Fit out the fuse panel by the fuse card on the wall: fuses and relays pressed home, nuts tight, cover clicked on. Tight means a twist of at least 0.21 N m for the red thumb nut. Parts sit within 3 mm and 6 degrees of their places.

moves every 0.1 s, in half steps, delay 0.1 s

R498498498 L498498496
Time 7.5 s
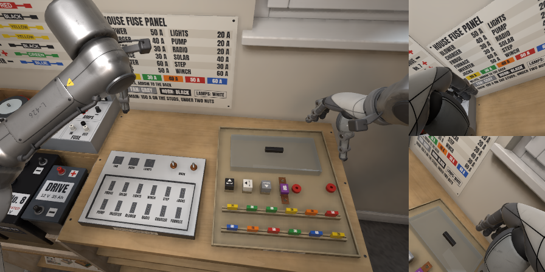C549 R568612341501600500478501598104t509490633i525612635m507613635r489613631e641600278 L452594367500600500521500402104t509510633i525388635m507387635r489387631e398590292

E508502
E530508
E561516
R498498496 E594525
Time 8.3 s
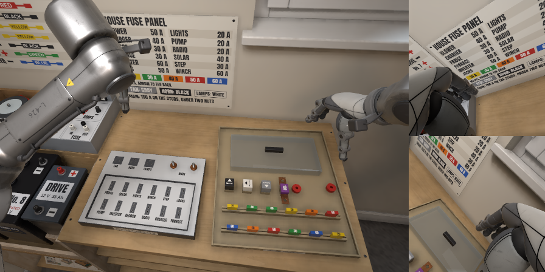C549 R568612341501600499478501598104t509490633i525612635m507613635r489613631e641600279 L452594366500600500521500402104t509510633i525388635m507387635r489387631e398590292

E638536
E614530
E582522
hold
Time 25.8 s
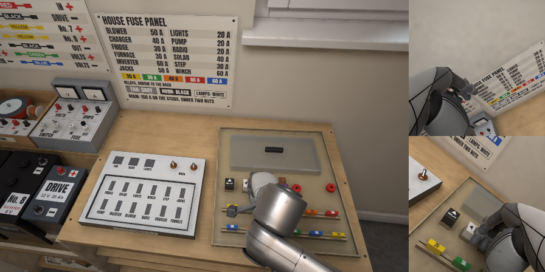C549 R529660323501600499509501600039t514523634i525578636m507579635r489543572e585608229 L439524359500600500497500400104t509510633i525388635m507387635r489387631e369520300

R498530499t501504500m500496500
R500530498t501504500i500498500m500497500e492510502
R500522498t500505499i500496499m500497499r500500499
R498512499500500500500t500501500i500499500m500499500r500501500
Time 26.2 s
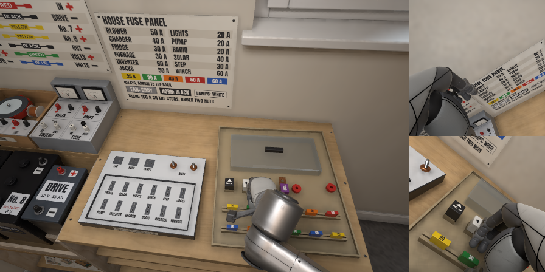C549 R529667323501600499509501600030t515527634i525573636m507574635r489543572e583611228 L439524359500600500497500400104t509510633i525388635m507387635r489387631e369520300

R497506497
Rt500499500
hold
Rr500499500
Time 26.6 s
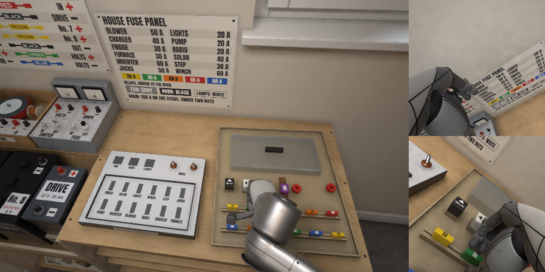C549 R529669323501600499509501600028t515528634i525572636m507573635r489544572e583611228 L440524359500600500497500400104t509510633i525388635m507387635r489387631e369520300

Rt500501500i500497500m500498500
R494496500t501504501i500496500m500496500
R492494500i500495500m500495500
Rt501504500i500494500m500495500
Rt501505500i500494500m500495500
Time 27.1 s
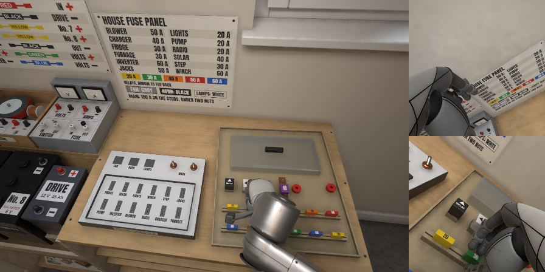C549 R528668324501600499509501600020t515532635i525568636m507568635r489543572e583612228 L440524359500600500497500400104t509510633i525388635m507387635r489387631e369520300

R497498497t501505500i500494500m500495500
Rt501504500i500494500m500495500
Rt501505500i500494500m500495500
Rt501505500i500493499m500495500
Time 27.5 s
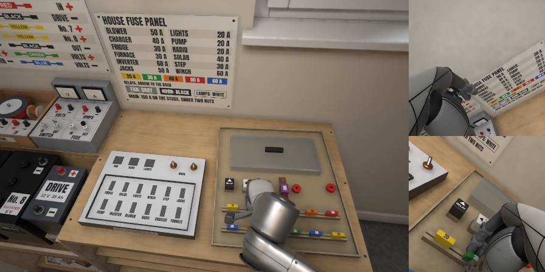C549 R528668323501600499509501600008t516537634i526561636m507562635r489543572e582612228 L440524359500600500497500400104t509510633i525388635m507387635r489387631e369520300

Rt500501500i500498499m500495500
Rt500502500i500496499m500499500
Rt501513495i498492497m499496497r500501498
Rt503524491i497487496m499491495r500500497
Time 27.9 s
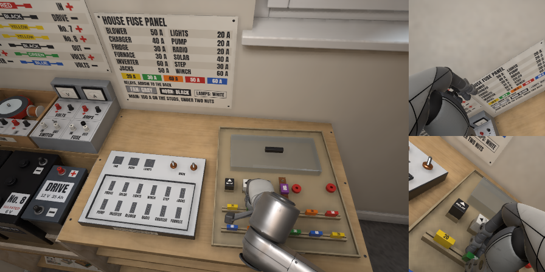C549 R528668323501600499509501600006t516537635i526559636m507559636r489543572e582612228 L440524359500600500497500400104t509510633i525388635m507387635r489387631e369520300

Rt504531487i496484493m499487493r500500497
Rt503528488r500500497
Rt503527488i495482492r500500497
R497496497t503527488i494483493r500500497
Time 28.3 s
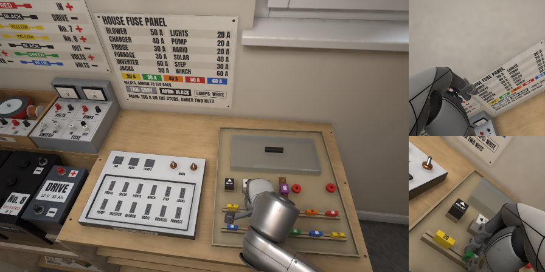C549 R528668324501600499509501600002t517540634i528558636m507559635r489544568e582612228 L440524359500600500497500400104t509510633i525388635m507387635r489387631e369520300

R497494497t503527488r500500497
R497486497t503527488r500501497
R500478498t503527488r500501497
R500470498t503527488r500501497
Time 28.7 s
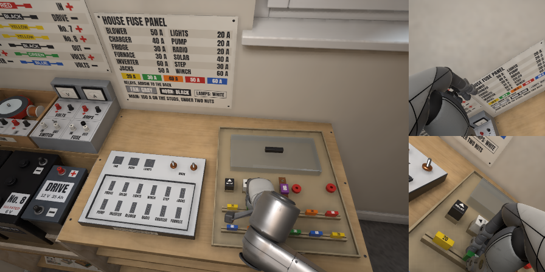C549 R528667324501600499509501600002t517541634i525559636m507559635r489544564e583611228 L439524359500600500497500400104t509510633i525388635m507387635r489387631e369520300

R495462497t503527488i497482492
R476446502500492500500t503526488r500501498
R454436507500484500500t503526488
R440450509500478500500t503527488i494485493r500502499
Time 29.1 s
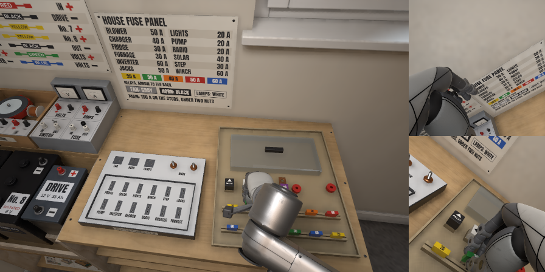C549 R525658324501600500505500600001t517540634i529556636m508559635r489545561e584609231 L440524359500600500497500400104t509510633i525388635m507387635r489387631e369520300

R436474508500474500500t503528488i493486494
R432488507500472500500t503528488e484494543
R432492509500470500500t503528489m498487493
R429494512500468502500t503527489
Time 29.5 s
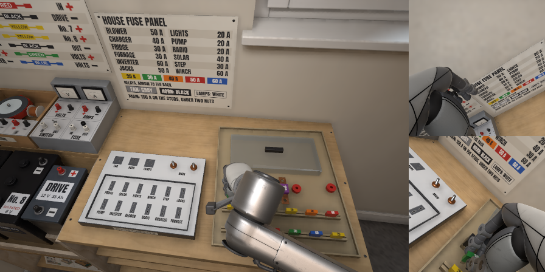C549 R511653326501600500486501599002t517540634i527557636m508559635r489547560e582607239 L439524359500600500497500400104t509510633i525388635m507387635r489387631e369520300

R425494513500466502500t503527489i495484493
R423494513500466502500t503527489
R419496514500464500500t503527489
R419496514500462500500t503527489
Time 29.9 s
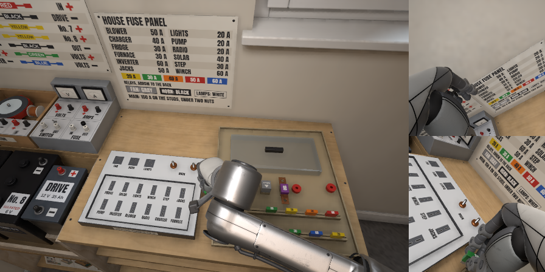C549 R496652329501600500462501592002t517541634i526558636m507559635r489547560e576606249 L439524359500600500497500400104t509510633i525388635m507387635r489387631e369520300

R420496516500462502500t503527488
R420496516500462502500t503527488
R420496516500462502500t503527488
R418494517500462502500t503527488i495483492
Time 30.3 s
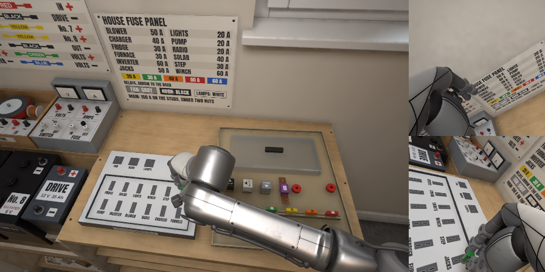C549 R479652333501600500437501578001t517541634i526558636m507559635r489547560e569604261 L439524359500600500497500400104t509510633i525388635m507387635r489387631e369520300

R418492519500464502500t503527489
R418494519500464500500t503526488
R418498517500464500500t503526489
R419496514500466502500t503526489
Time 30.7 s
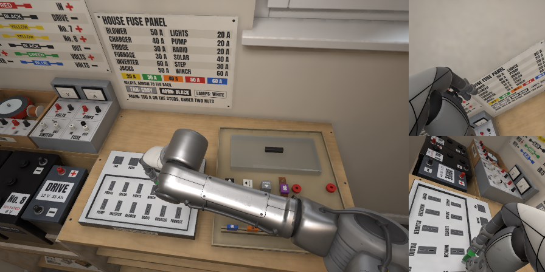C549 R461651337501600500418501558001t517541634i523559636m507558635r489547560e558600273 L439524359500600500497500400104t509510633i525388635m507387635r489387631e369520300

R420496512500468502500t502526489
R424496511500470502500t502526489e436474547
R428496510500474500500t502526489m499489494
R431496511500476500500t502526489
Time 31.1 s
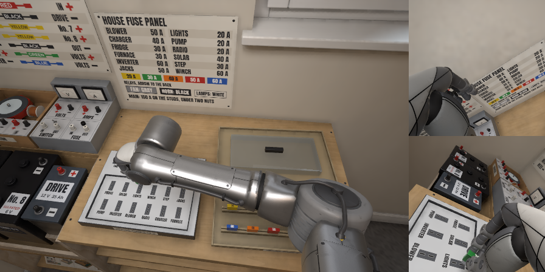C549 R445651340501600500407501537001t517541634i523559636m507558635r489547560e545595284 L439524359500600500497500400104t509510633i525388635m507387635r489387631e369520300

R431496511500478502500t502526489
R434502508500480502500t501526489
R439508505502482500500t501526489
R446518505502486500500t501526489
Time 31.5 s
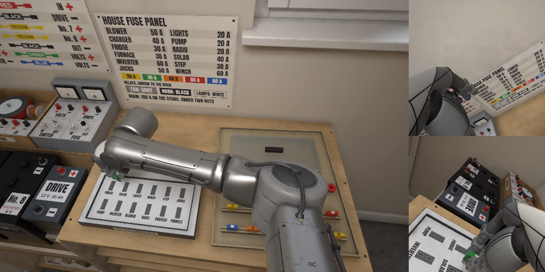C549 R430652342501600499402501522001t517541634i523559636m506558635r489547560e530592291 L439524359500600500497500400104t509510633i525388635m507387635r489387631e369520300

R452524506500490502500t501526489
R464520503500492502500t500526489
R476512502t500526489
R489504499t500526489
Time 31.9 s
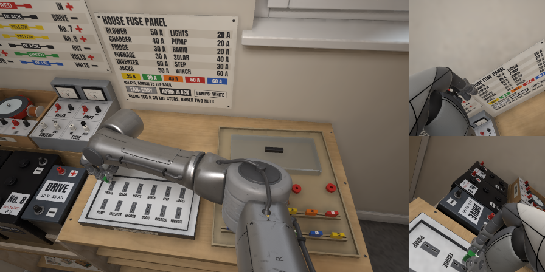C549 R421657344500600500401501514001t517541634i523559636m506558635r489547560e518592293 L439524359500600500497500400104t509510633i525388635m507387635r489387631e369520300

Rt500526489
Rt499526489
Rt499526489
Rt499526489
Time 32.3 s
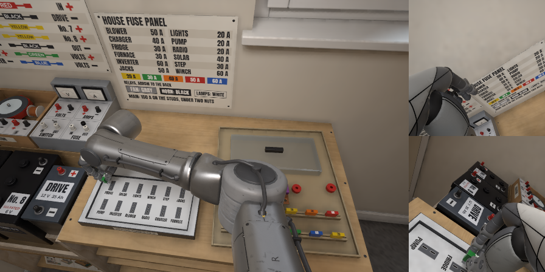C549 R420657344500600500401500514001t517541634i523559636m506558635r489547560e516592293 L439524359500600500497500400104t509510633i525388635m507387635r489387631e369520300

Rt499526489
R501498498t499526489
R503498497t498526489
Rt498526489
Rt498526489
Rt498526489
Rt497526489
